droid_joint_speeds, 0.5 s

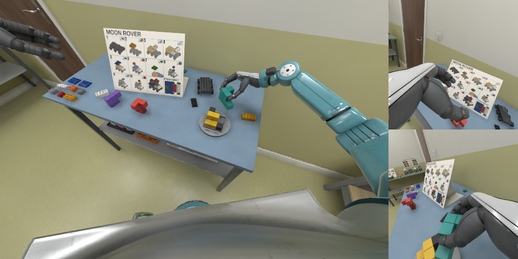R joints 50 50 -40 84 104 -52 11, 561 -217 144, -16 75 -64, 98 21 0, 50, tips 15 10 124, 21 75 125, 4 76 125. L joints 103 81 -77 121 74 -48 96, 528 274 372, 37 -72 -58, -89 -45 0, 69, tips 15 -5 124, 21 -88 125, 4 -89 126. Torso joints 304. Base. Camera 139 -11 526, 55 -8 -83, -15 -99 0

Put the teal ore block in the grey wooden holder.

[0.22, -0.24, -0.03, -0.28, 0.22, -0.63, -0.50, 0.63, 0.000, 0.000, 0.000, 0.000, 0.000, 0.000, 0.000, 0.000, 0.000, 0.00, 0.00, 0.00, 0.00, 0.00, 0.00, 0.00, 0.28, 0.000, 0.000, 0.000, 0.000, 0.000, 0.000, 0.000, 0.000, 0.000, 0.000, 0.000, 0.000, 0.000]
